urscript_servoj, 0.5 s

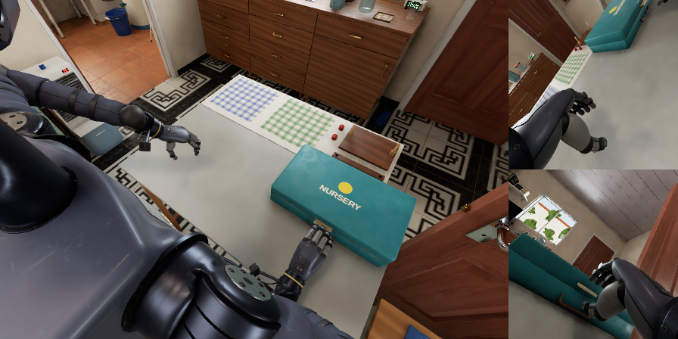R joints 23 60 -101 111 -81 -92 130, 384 -270 76, 87 -3 -49, 49 -2 87, 43, tips 14 18 124, 21 76 125, 4 76 126, -13 76 121, -28 78 109. L joints 81 82 -116 132 42 -32 34, 377 256 112, 0 0 -100, -80 59 0, 62, tips 15 -9 125, 21 -85 125, 4 -86 126, -12 -85 122, -27 -88 109. Torso joints 742. Base. Camera 87 -258 765, 47 33 -82, 57 -82 -1
servoj([0.3938, 1.0515, -1.7641, 1.9402, -1.4135, -1.6115, 2.2602]) # right
rq_move(142) # right
set_thumb([0.014, 0.018, 0.124]) # right
set_index([0.021, 0.076, 0.125]) # right
set_middle([0.004, 0.076, 0.126]) # right
set_ring([-0.013, 0.076, 0.121]) # right
set_little([-0.028, 0.078, 0.109]) # right
servoj([1.4103, 1.4386, -2.0238, 2.3041, 0.7277, -0.5614, 0.6016]) # left
rq_move(92) # left
set_thumb([0.015, -0.009, 0.125]) # left
set_index([0.021, -0.085, 0.125]) # left
set_middle([0.004, -0.086, 0.126]) # left
set_ring([-0.012, -0.085, 0.122]) # left
set_little([-0.027, -0.088, 0.109]) # left
set_torso([0.742])
set_base([0.000, 0.000, 0.0000])

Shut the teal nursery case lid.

servoj([0.3805, 1.0816, -1.7711, 1.9837, -1.4141, -1.6126, 2.2452]) # right
rq_move(119) # right
set_thumb([0.015, 0.012, 0.124]) # right
set_index([0.021, 0.082, 0.125]) # right
set_middle([0.004, 0.081, 0.126]) # right
set_ring([-0.013, 0.082, 0.121]) # right
set_little([-0.028, 0.084, 0.109]) # right
servoj([1.4099, 1.4396, -2.0238, 2.3057, 0.7260, -0.5618, 0.6025]) # left
rq_move(91) # left
set_little([-0.027, -0.087, 0.109]) # left
set_base([0.000, 0.000, -0.0002])
